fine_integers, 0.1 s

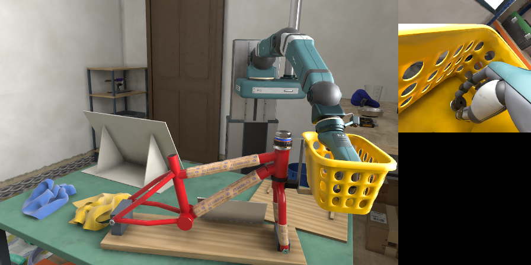R 836 24 937, 0 0 -100, 100 1 0, 5, tips 6 31 125, 24 59 125, 7 44 70. Base. Camera 1439 -322 1234, -97 2 -26, 2 100 2
83638,2352,93681,-22069,-22348,36,514,586,3137,12481,2426,5921,12515,666,4380,7007,0,0,0

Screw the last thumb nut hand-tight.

83636,2355,93687,-22049,-22347,19,0,1794,4289,12130,1882,4961,12116,664,4375,7012,0,0,2
